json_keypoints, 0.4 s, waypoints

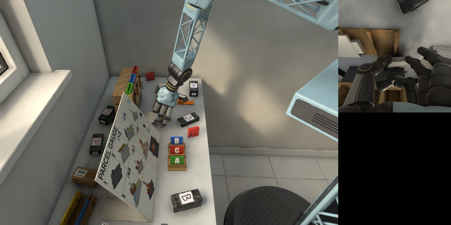R 718 286 49, 26 27 -93, -72 69 0, 33, tips 0 -18 178, 30 67 178, 0 39 183, -30 -25 119. Base. Camera 18 814 840, 57 -48 -67, -65 -76 0
{"arm": {"points": [687.6, 253.4, 160.3, 737.6, 267.7, 48.9, 699.0, 304.6, 49.1], "thumb": [0.0, -18.0, 177.7], "index": [30.3, 67.2, 178.4], "middle": [0.0, 38.8, 183.3], "ring": [-30.3, -25.3, 119.3]}, "base": [0.0, 0.0, 0.000]}

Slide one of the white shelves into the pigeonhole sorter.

{"arm": {"points": [683.1, 204.2, 235.9, 738.9, 264.0, 145.9, 707.9, 287.0, 150.4], "thumb": [0.0, -0.3, 171.0], "index": [30.3, 67.5, 178.4], "middle": [0.0, 6.7, 175.2], "ring": [-30.3, -25.3, 119.2]}}
